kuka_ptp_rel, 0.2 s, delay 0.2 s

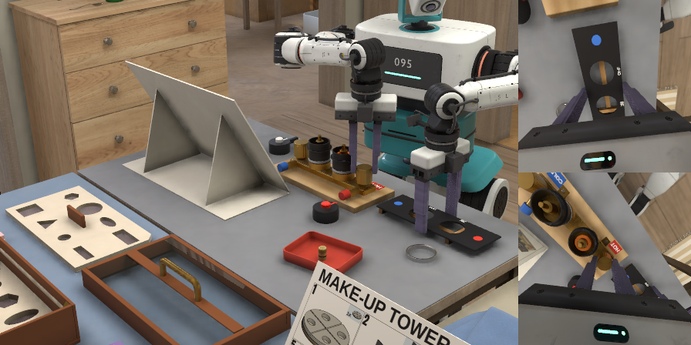R joints 103 -5 -84 66 100 -100 -136, 460 76 75, 0 0 -100, -46 89 0, 35. L joints 113 46 -111 90 106 -87 -64, 503 275 20, 0 0 -100, -97 24 0, 83. Torso joints 205. Base. Camera 1863 887 791, -72 -57 -41, -61 79 -3

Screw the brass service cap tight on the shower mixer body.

R: PTP_REL {A1 0.45, A2 -0.08, A3 -0.75, A4 -0.31, A5 0.79, A6 0.40, A7 23.72}
R: GRIP(28.7)
L: GRIP(73.3)
